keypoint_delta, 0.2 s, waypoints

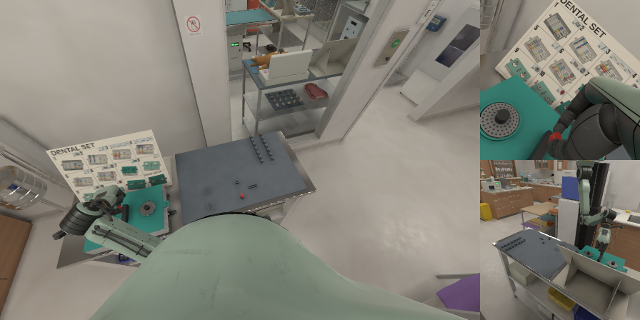R -502 706 256, -2 100 5, -44 -5 90, 2, tips 19 41 148, 22 70 150, 8 54 76, -13 51 67. Base. Camera 1699, 0 82 57, 100 0 0

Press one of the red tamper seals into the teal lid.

R452499483497500503501500495t502516495i503484494m500499500r500500500
